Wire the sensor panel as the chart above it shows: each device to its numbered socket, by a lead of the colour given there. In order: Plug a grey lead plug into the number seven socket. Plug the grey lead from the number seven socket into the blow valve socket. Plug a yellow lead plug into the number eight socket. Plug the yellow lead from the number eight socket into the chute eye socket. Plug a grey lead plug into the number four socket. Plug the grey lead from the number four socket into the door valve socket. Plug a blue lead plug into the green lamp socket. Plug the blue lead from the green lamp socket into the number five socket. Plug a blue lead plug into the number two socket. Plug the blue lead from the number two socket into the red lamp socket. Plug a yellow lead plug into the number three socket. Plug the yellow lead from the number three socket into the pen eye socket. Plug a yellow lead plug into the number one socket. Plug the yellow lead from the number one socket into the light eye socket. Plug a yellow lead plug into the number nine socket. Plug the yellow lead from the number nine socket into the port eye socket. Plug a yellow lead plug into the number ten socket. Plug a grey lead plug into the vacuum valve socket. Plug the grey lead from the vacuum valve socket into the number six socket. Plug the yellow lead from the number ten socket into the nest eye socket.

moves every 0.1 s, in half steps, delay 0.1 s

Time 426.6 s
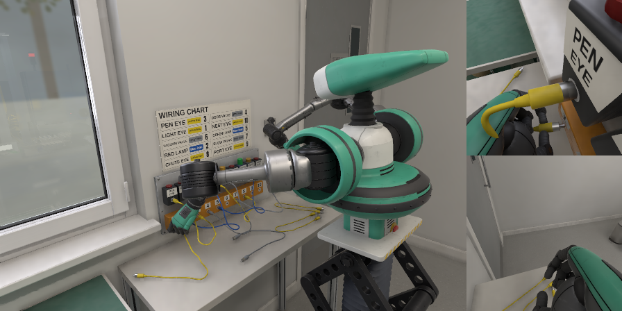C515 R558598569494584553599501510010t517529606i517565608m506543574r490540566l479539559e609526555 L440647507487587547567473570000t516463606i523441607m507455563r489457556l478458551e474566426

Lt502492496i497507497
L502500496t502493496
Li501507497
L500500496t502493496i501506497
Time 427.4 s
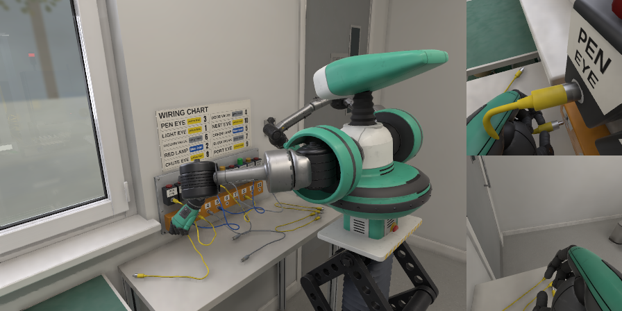C515 R558598569494584553599501510010t517529606i517565608m506543574r490540566l479539559e609526555 L440647506487588546566473570001t517464606i518441607m507455563r489457556l478458551e474566425

hold
Lt501495498i501504498
Lt501498499i500502499m500501501r500500501l500500501
L498500500m500501503r500501502l501501502
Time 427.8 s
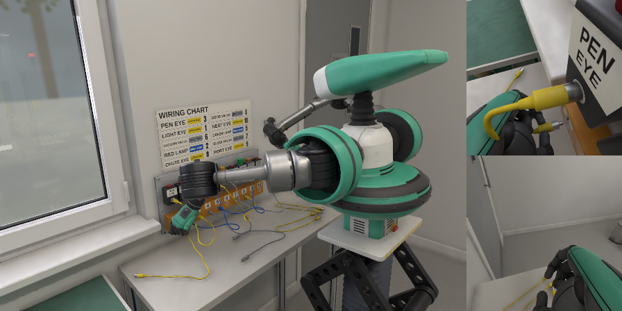C515 R558598569494584553599501510010t517529606i517565608m506543574r490540566l479539559e609526555 L440647506487588546566473570001t517464606i518440608m507455563r489457556l478458551e474566425

L498502502r500501503
Lm500501503l501501502
L498500502t501497499
L496500502
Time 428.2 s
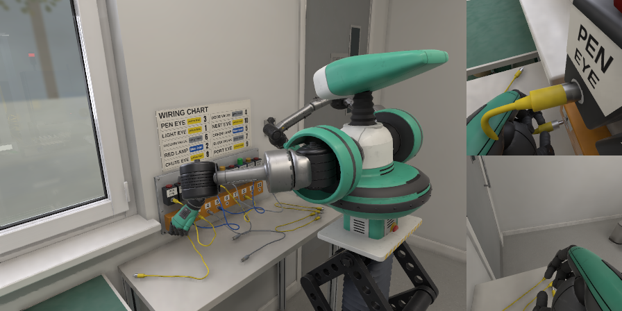C515 R558598569494584553599501510010t517529606i517565608m506543574r490540566l479539559e609526555 L440648506487588546566473570002t517464606i518440608m507456566r490458559l479459553e474566425

L498500504r500501501l500500501
L498498504i501503498
L496498504t501496498i501504498r500500499l500500499
L496498506t501495498m500499498r500499498
